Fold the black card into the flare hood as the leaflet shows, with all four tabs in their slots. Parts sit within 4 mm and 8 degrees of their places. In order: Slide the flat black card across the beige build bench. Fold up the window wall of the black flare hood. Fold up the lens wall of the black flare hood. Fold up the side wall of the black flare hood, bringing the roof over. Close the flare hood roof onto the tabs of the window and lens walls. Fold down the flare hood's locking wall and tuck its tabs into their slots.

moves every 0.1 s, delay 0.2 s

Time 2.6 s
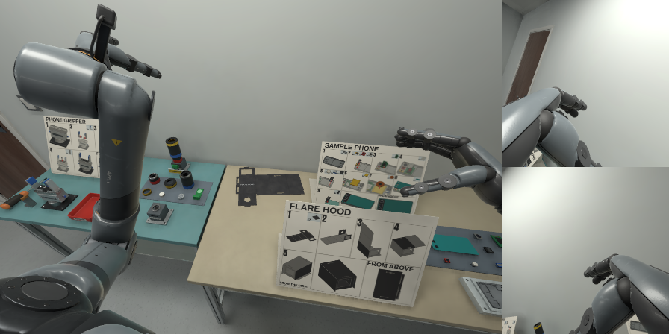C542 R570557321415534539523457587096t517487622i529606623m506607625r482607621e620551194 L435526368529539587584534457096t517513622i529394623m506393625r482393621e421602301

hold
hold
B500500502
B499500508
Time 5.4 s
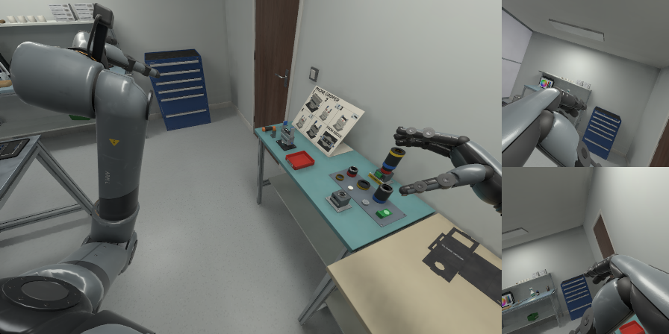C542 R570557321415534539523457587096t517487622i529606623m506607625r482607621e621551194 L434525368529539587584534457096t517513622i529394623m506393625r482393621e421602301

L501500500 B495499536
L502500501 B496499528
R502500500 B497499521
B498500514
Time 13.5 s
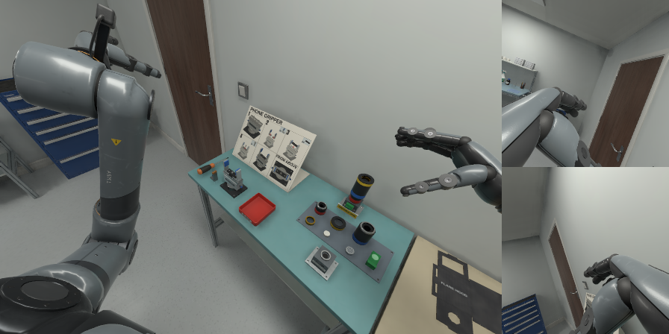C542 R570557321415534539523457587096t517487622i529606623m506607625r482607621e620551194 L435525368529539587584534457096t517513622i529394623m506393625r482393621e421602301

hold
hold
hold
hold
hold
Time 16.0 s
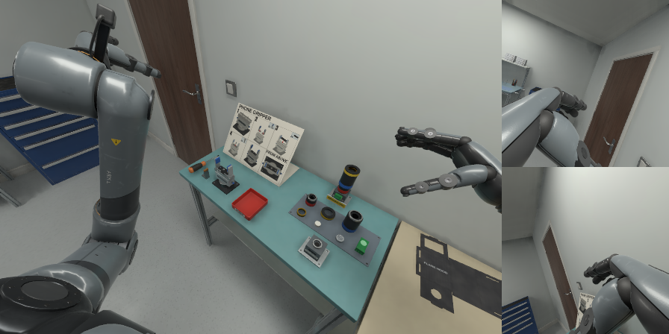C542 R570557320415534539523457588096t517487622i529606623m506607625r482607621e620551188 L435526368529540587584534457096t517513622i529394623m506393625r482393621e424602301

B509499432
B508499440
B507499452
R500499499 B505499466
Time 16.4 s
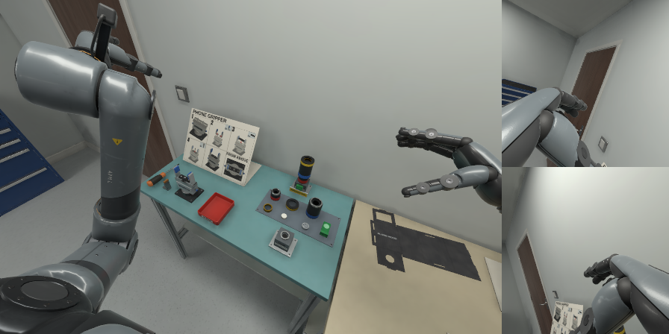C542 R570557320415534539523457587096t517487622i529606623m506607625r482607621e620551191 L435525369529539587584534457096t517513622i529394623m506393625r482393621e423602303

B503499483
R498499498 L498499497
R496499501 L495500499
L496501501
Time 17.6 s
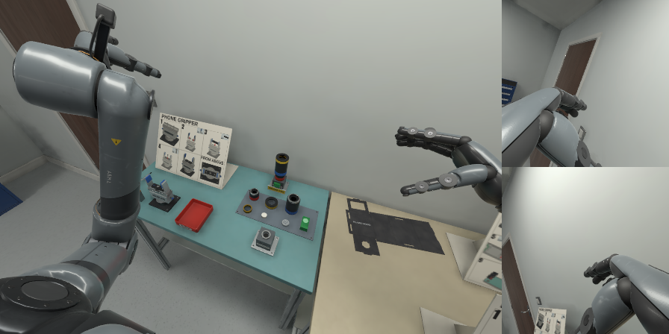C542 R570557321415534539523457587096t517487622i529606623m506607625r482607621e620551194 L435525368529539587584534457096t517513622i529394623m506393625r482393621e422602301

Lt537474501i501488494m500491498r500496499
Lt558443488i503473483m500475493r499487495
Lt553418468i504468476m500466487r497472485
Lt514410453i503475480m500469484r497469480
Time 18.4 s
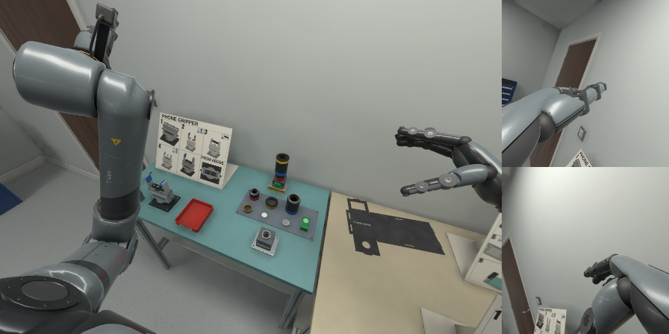C542 R570557321415534539523457587096t517487622i529606623m506607625r482607621e620551193 L435525368529539587584534457031t569404577i533363603m506351606r478359601e422602301

Lt490511514i499512510m500580515r506560519
Lt480517516i497522515m500605476r509597492
Lt476517512i498516510m500581447r507587452
Lt481510505i499510505m500536448r503547440
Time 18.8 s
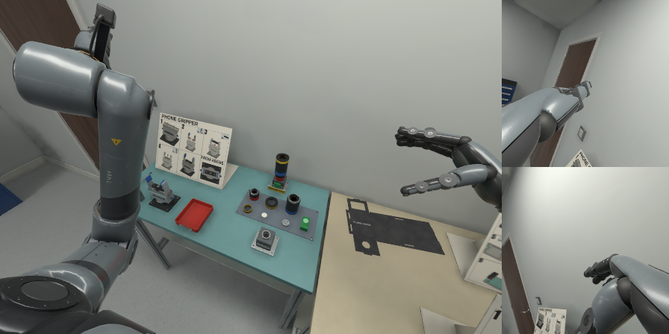C542 R570557321415534539523457587096t517487622i529606623m506607625r482607621e620551194 L435525368529539587584534457004t559407586i531372611m506401626r482394620e421602301

Lt491505501i500502500
Lt497503501i500501500m500501493
Lt498503501i500499499m500499494r500500496
Rm500498500 Li500500499r500500498
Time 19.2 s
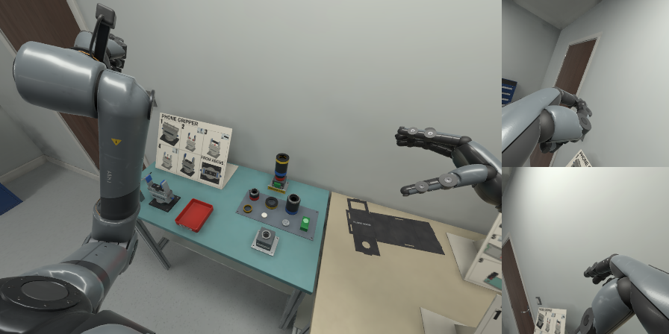C542 R570557321415534539523457587096t517487622i529606623m506607625r482607621e620551194 L435525368529539587584534457000t537421594i529391622m506461569r487463561e421602301

Rm500481499r501490501 Li500497498
Rm500456486r504458495
Ri500499500m500444464r505436468 Li500496498
Rm500456457r504446448
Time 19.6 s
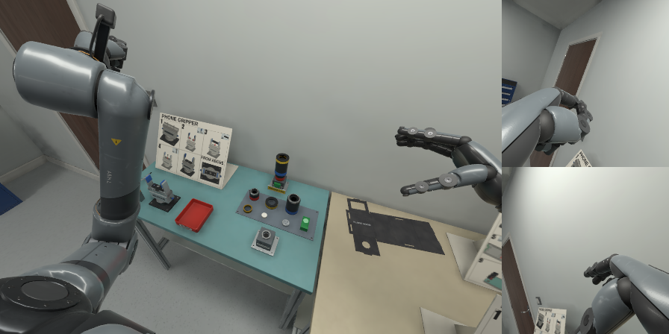C542 R570557321415534539523457587093t517487622i529606623m506587623r483593622e620551193 L435525368529539587584534457000t535423595i529393623m506460565r487463559e422602301

Rm500479467r501474452
hold
Rm500498493r500500492
Ri500499501m500500495r500500497
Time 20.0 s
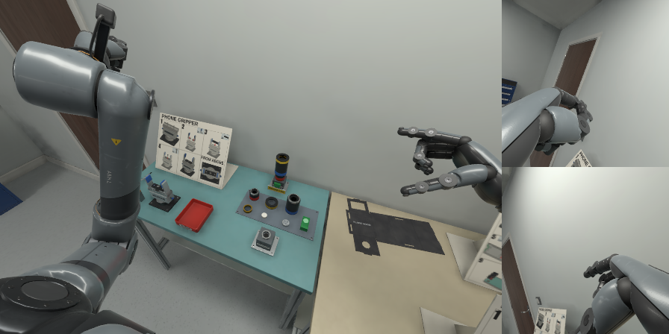C542 R570557321415534539523457587071t517487622i529605624m506544581r487540571e620551194 L435525368529539587584534457000t535423595i529394623m506460565r487463559e422602301

R500508503502503498500t500506502i499489502 L499510505500504502500
R500521509504507496500t500511502i498483500 L498527513499511505500
R499528512505509495500t500512502i499486499 L500538516498516507500
R499531513505509494500t500511500i499490493 L505542514498517508500
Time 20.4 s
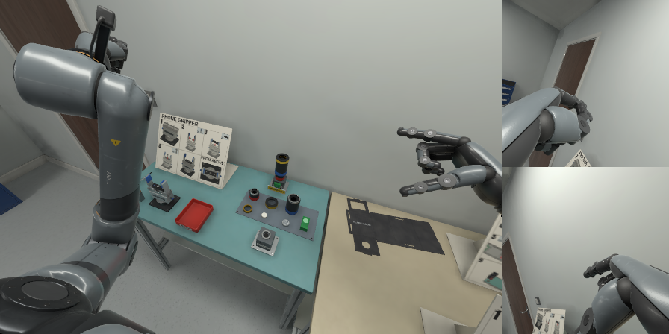C542 R570559322417535543525455586065t517489623i528599625m506544575r487540567e620558194 L435529370532540586581536453000t535423595i529394623m506460565r487463559e421607295

R501531513505509493500t500510495i500495493 L510544511499516508500e496520458
R503531513504508493500t500509491i500496493 L514544507499515508500e495516459
R503532512504508494500t500509489i500496493 L518543504499514508500e496512463
R504532511504508493500t500504493i500496494 L521542502499513508500e496509467
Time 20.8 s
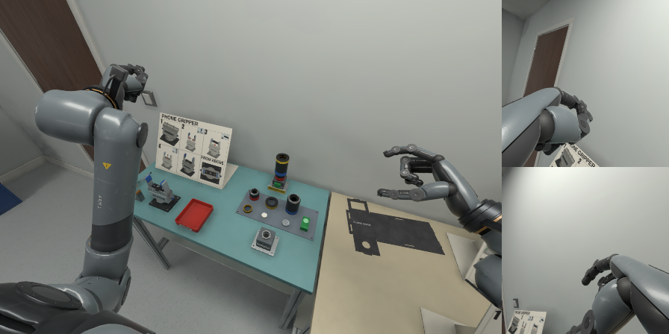C542 R570573328427538556531446578043t517505622i527584618m506544575r487540567e616581196 L438548375547547574562543434000t535423595i529394623m506460565r487463559e419616278

R505531511504508493500t500503495i500498498 L522541500499513507500
R506530512504507493500t500505500i500495499m500500499r500500499 L523539499499513507500
R506531512503507493500t500501497i500500499m500500501r500500501 L525538497499512508500
R507530512503507493500t500503500i500496498m500500499r500500499 L526538496499511508500
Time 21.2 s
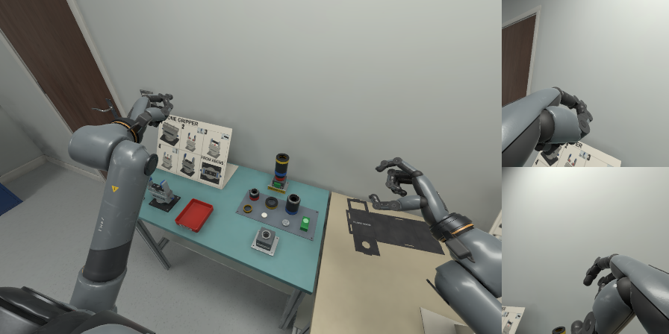C542 R573586334438541566534438570034t517512613i527580613m506544575r487540567e606598199 L448567375555554563542548423000t535423595i529394623m506460565r487463559e417619264

R509530511503507493500t500506499i499494498m500500497r500500497 L527536495499511507500
R510530510503506492500t500499499i500502500m500499500r500500501 L528536494500511507500
R511530510502506493500m500500501r500500501 L528535493500510507500
R512529511502506493500 L529534493500510507500
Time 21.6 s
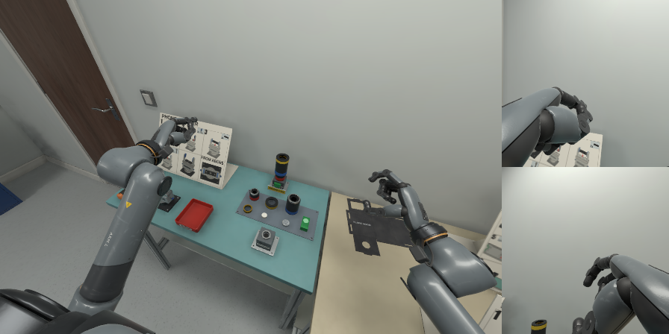C542 R576600340450544574533430564026t517516612i526575611m506544573r487540565e595609201 L460584373558562553522551417000t535423595i529394623m506460565r487463559e415619256

R512529511502505493500 L530533492500510508500
R513529510501505492500 L529533492500510508500
R514528510500506492500 L529532491500510507500
R515527510500506493500 L530532490501510507500
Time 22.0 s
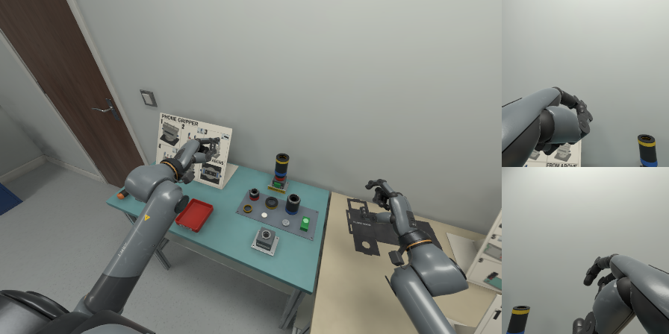C542 R582613345461547579530425559032t517513611i527580612m506544575r487540567e587615205 L473599369558568544503552415000t535423595i529394623m506460565r487463559e414618253

R516527509500505493500 L531531490501510507500
R517526509499505493500 L531531490501509507500
R518526509498505493500 L532530489501509507500
R518526509498505493500 L532529489501510506500
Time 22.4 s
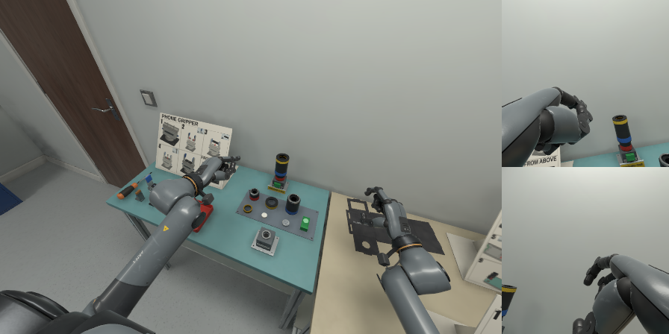C542 R590625350473550582526421556033t517513610i527580612m506544575r487540567e581619211 L486614364556574536484553416000t535423595i529394623m506460565r487463559e414618252

R519525508497505494500 L532529489501510506500
R520524508496505494500 L531530488501510507500
R521524508496505494500 L532529487501510507500
R521522507496505494500 L532528487502510507500
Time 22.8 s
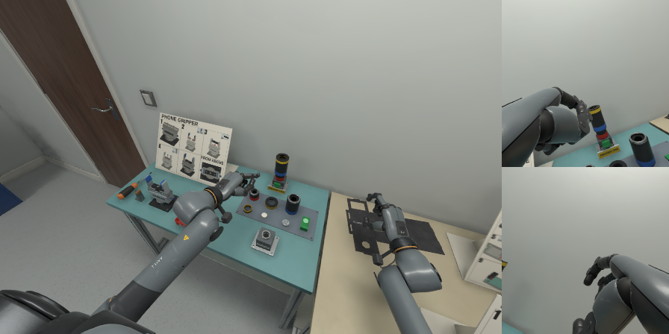C542 R598636354485555582522421557033t517513610i527580612m506544575r487540567e579620217 L500627359553579530467552421000t535423595i529394623m506460565r487463559e416619255

R522522507495505494500 L533527487502510507500
R523522507494506495500 L533527486502510507500
R524520506493506495500 L533526486502510506500
R524519506493506496500 L533526486502510506500
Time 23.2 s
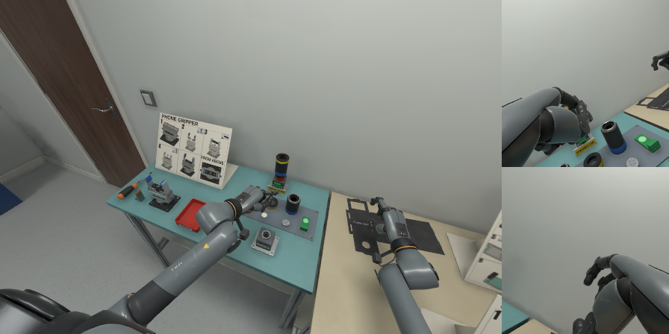C542 R608647358496562579519423561033t517513610i527580612m506544575r487540567e578620224 L514640353548584525450549429000t535423595i529394623m506460565r487463559e420620260

R524518505492507496500 L533526485502511507500
R525518505491507496500 L533525485502511507500
R524516505491507497500 L532524486502511506500
R524514504491508498500 L530522486502510506500
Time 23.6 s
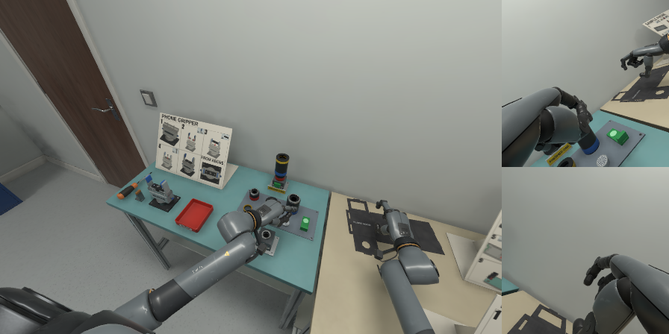C542 R619656360507570571521429568033t517513610i527580612m506544575r487540566e578619232 L529652346543588520434546440000t535423595i529394623m506460565r487463559e425621266

R522512503491508499500 L527519487502509505500
R521510503491507499500 L525517488502509505500
R519509503491507500500 L524516488502509505500
R519508502491508500500 L523515489502509504500
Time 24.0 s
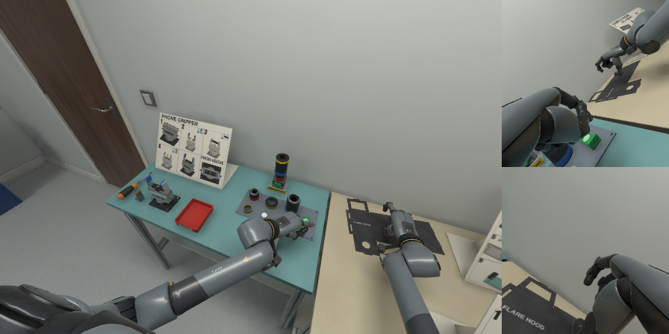C542 R630662362516579560527438574033t517513610i527580612m506544575r487540566e578617240 L541662340538591517422541452000t535423595i529394623m506460565r487463559e432621273

R513505501493506500500 L517511492501507503500
R505501500 L507504496
hold
L499499499
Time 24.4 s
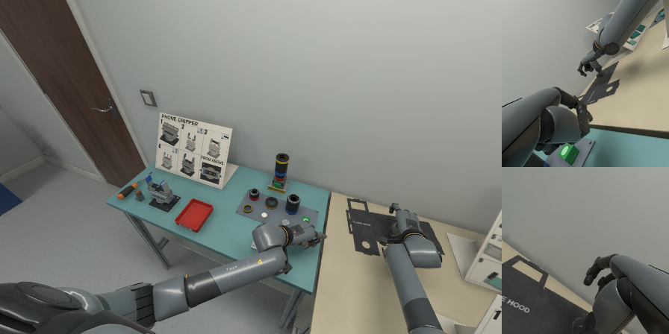C542 R637665362521585549534447578033t517513610i527580612m506544575r487540566e578615244 L550668336534593515415537462000t535423595i529394623m506460565r487463559e436621277

hold
hold
hold
R501501501
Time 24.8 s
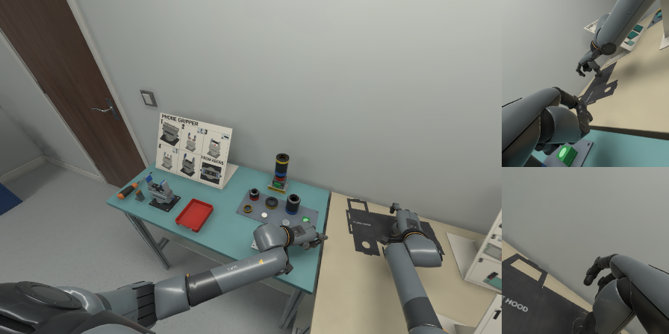C542 R638665362521585548534447578033t517513610i527580612m506544575r487540566e578615245 L550667336534593515415537462000t535423595i529394623m506460565r487463559e436621278

hold
hold
hold
R497507504 L500501500
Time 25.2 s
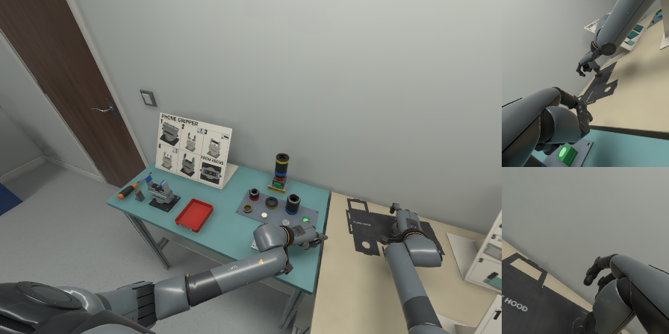C542 R638665362521585548534447578033t517513610i527580612m506544575r487540566e578615245 L550667336534593515415537462000t535423595i529394623m506460565r487463559e436621278

R494514507 L499503500
R493514507 L498503500
R495512504 L497503500
R498510501 L498503500
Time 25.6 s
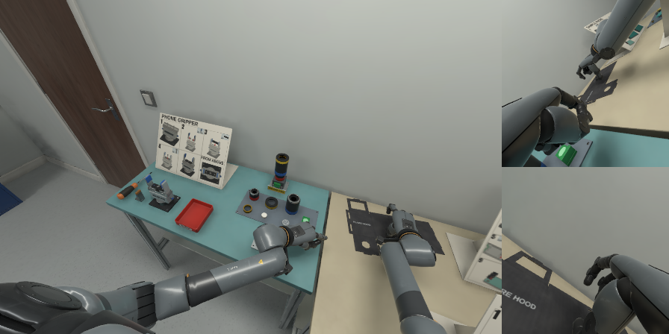C542 R636670365522585548534447578033t517513610i527580612m506544575r487540566e575613250 L549669336534593515415537462000t535423595i529394623m506460565r487463559e436621277

R498508498 L498503499
R492506489
R485506479
R479505472t501497500
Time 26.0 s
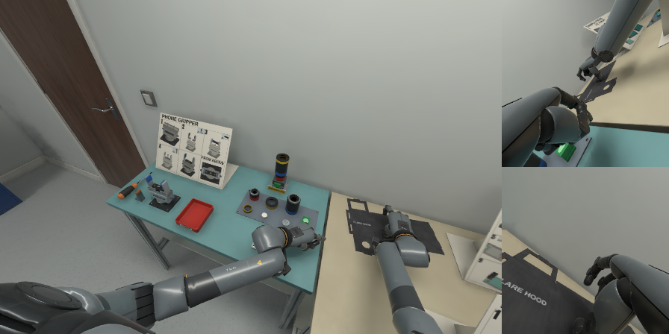C542 R634672364522585549534447578030t517515610i527580612m506544575r487540567e573614251 L548670336534593515415537462000t535423595i529394623m506460565r487463559e435621277

R477505468500500500500t501495500
R476504468
R476504469t501494500
R476504469t501494500 L501500501
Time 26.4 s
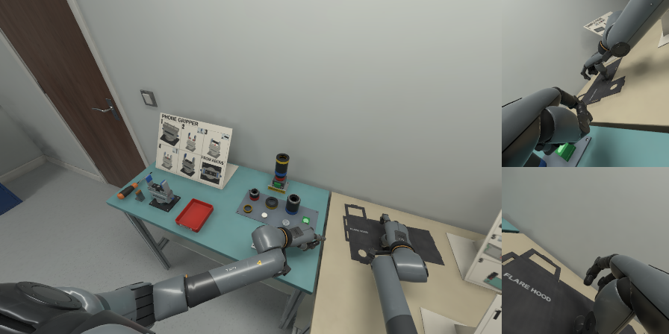C542 R623672350521585548534447578031t517515610i527580612m506544575r487540567e566622234 L548669336534593515415537462000t535423595i529394623m506460565r487463559e435621278

R476504468
R475504469t501495500e480505466
R476504469e480502468
R478504472e479500472
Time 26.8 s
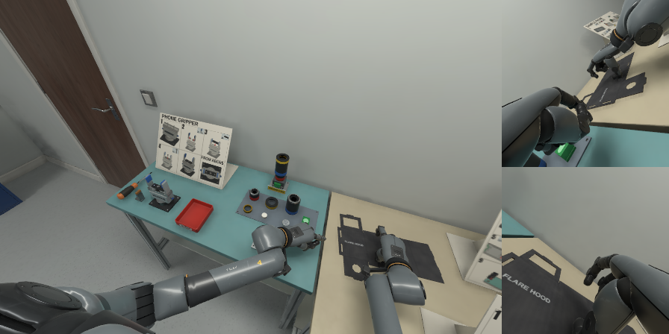C542 R614672338522585548534447578033t517513610i527580612m506544575r487540567e558625218 L549669336534593515415537462000t535423595i529394623m506460565r487463559e436621277

R481504475e479499477
R483504479e481499482
R487503484e484498486
R492496491e492498489 L504502499500500501500
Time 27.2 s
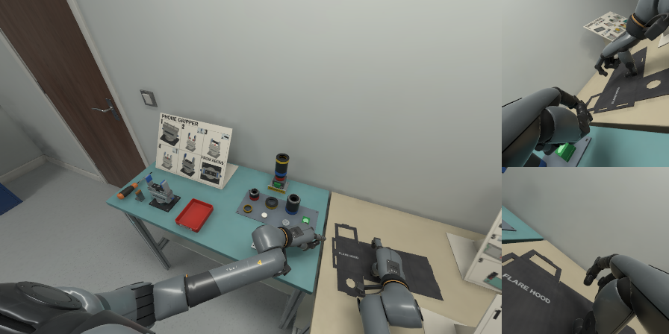C542 R606672328521585548534447578033t517512610i527580612m506544575r487540567e550625208 L549669336534593515415537462000t535423595i529394623m506460565r487463559e436621278

R497487496500500500500e501499490 L509504498499500502500
R496482495499499500500t500499500e507498485 L511505498
R490482490497498501500t499502500e510496479 L511505497499500502500
R480490481494497502500t499503500e511493472 L510505497
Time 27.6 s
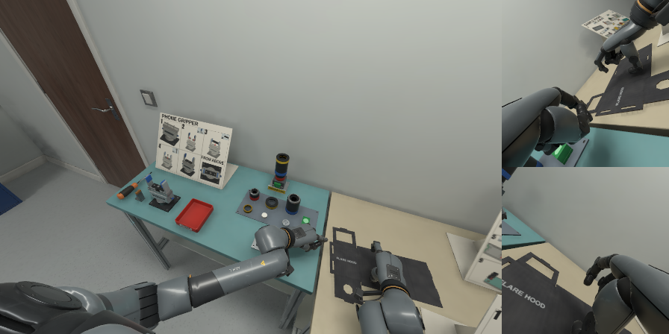C542 R602666324521586547534449579036t518509610i527580612m506544575r487540567e550624202 L552671335532594514414535462000t535423595i529394623m506460565r487463559e438621277

R472497474492496503500e517489466 L509505497499500502500
R470501471491496504500e517487467 L509505497
R471501471491496504500 L510504498500500502500
R470502472490496504500 L510507498499499502500
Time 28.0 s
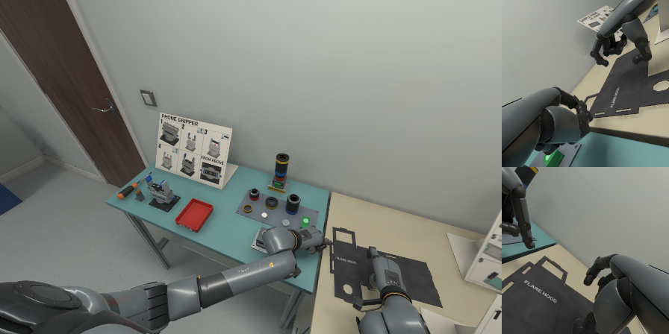C542 R592665314515591538532459585033t517512610i527580612m506544575r487540567e556620188 L556673334530595513414533462000t535423595i529394623m506460565r487463559e444621278

R470502473490496504500 L511509498499499502500
R472505474491496503500 L507514498
R476510478492496503500 L504518499500500501500
R485517488495498502500 L502517499
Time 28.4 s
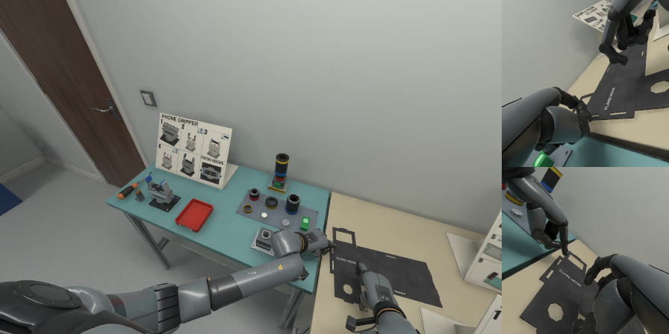C542 R578667301509596526528473592033t517512610i527580612m506544575r487540567e557615178 L560678333527596512413530461000t535423595i529394623m506460565r487463559e450622277

R495522498 L501513500
R500519502 L500511500
R501512502 L499510501
R501506501 L499509500i500497498
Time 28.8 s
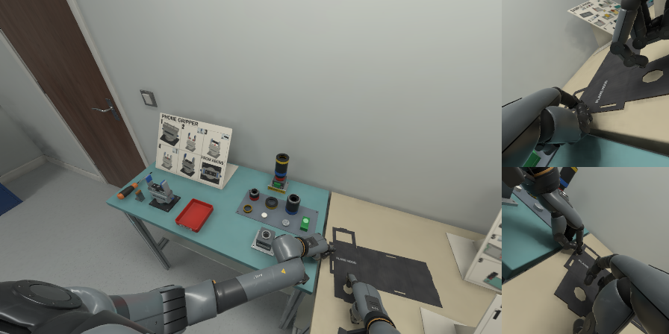C542 R575676298507597522527477594033t517512610i527580612m506544575r487540567e555615178 L561684333528595512413530461000t535423595i529391622m506460565r487463559e453622276

Li500498498
Li500499498
Li500499498
Li500500497
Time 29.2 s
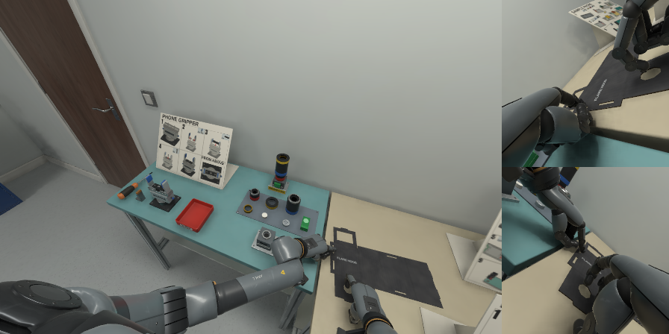C542 R575676299507597522527477593033t517512610i527580612m506544575r487540567e555616179 L561684333529595513414531461000t535423595i530389621m506460565r487463559e453622276

Li500499497
R501501503500501500500 Li500499497
R502502507500503500500 Li500500497
R503502510500504500500 Li499505500
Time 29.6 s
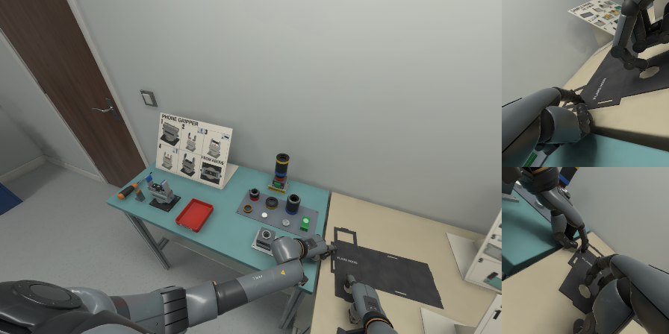C542 R575676299507597522528477593033t517512610i527580612m506544575r487540567e555616179 L561685333528595513413531461000t535423595i530385617m506460565r487463559e453622276

R503503510500504500500t500500501 Li500504501
R503503509500503500500
R503503509t501500501 Li500504503
R503500507
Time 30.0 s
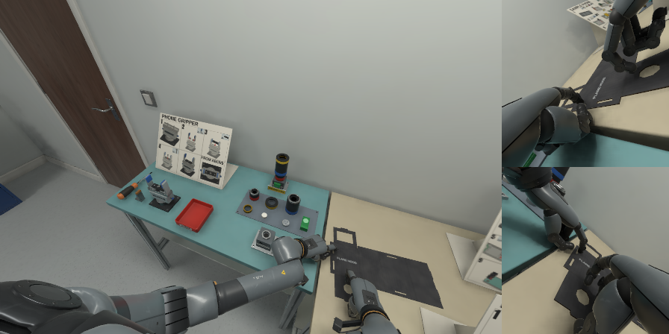C542 R576676303508598521533478592033t517513610i527580612m506544575r487540567e553618183 L561685333527595512413530461000t535423595i530386616m506460565r487463559e453622276

R502496504 Li499505503
R502491504 Li499506503
R502486505 L499502500i499506503
R502483506t500502500 Li499506504
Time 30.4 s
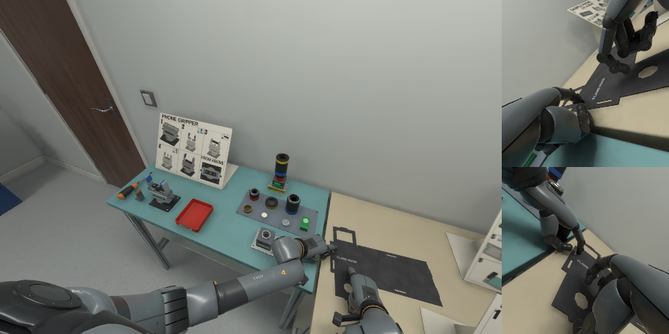C542 R577675304508598520533478592034t517511611i527580612m506544575r487540567e553619184 L561685333527595513413530460000t535423595i530386618m506460565r487463559e453622276

R502482509 Li499507504
R503481512t501503499
R504481515t501503499
R505483518 Li499508503
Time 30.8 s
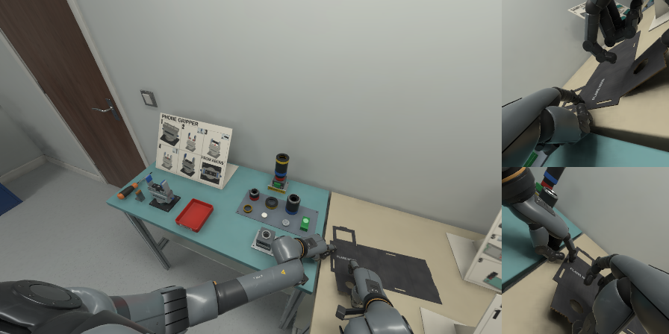C542 R578667307508598521533478592034t517511611i527580612m506544575r487540567e556619186 L561685333528595513413530460000t535423595i530387619m506460565r487463559e453622276

R506487520t501503499 Li499508503
R507490521t500500499e512505518 Li499509503
R507492521t500499500e511505520
R507496521e508505521 Li499509503
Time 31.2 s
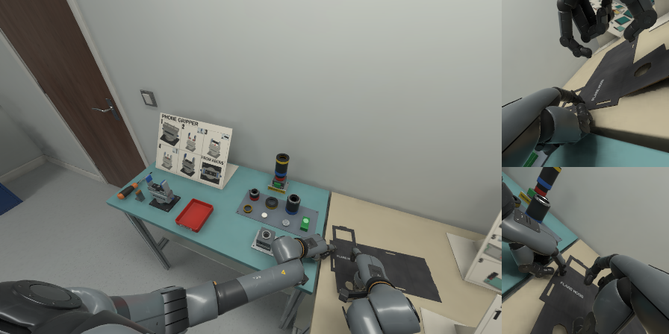C542 R580661315508597521533478592031t518514610i527580612m506544575r487540567e561621193 L561685333528595513413531460000t535423595i530388619m506460565r487463559e453622276

R507498522e507505521 Li499509504
R507502522e506504521 Li499509504
R506506521e504503520 L498504500499501502500i499510504
R506510519e503502519 Li499509503
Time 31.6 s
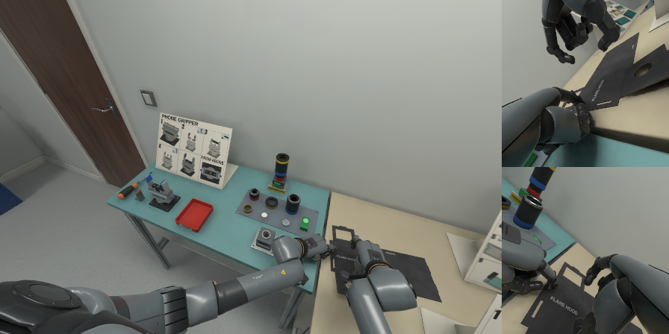C542 R584660326508598521532478592032t517513610i527580612m506544575r487540567e565623202 L561684333528595513413531461000t535423595i530389621m506460565r487463559e453622276

R506512518e503502518 L499505499i499508503
R506514517e502502517
R505516515e500501515 Li499509503
R504516512e499500513
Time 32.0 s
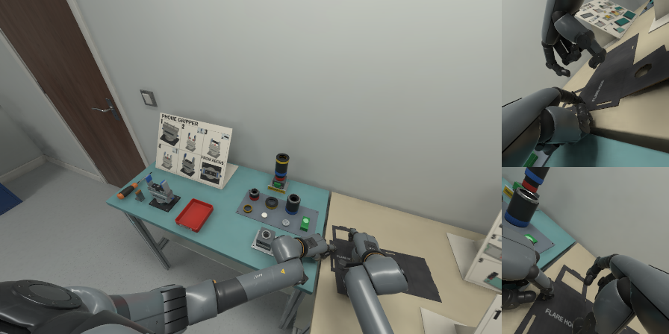C542 R586666334508598521532478592032t517513610i527580612m506544575r487540567e566624211 L561684333528595512413531461000t535423595i530389621m506460565r487463559e453622276

R503516509e499501510 Li499510502
R503515507e498501508
R502514505e498501506 Li499509502
R500509503e498500504
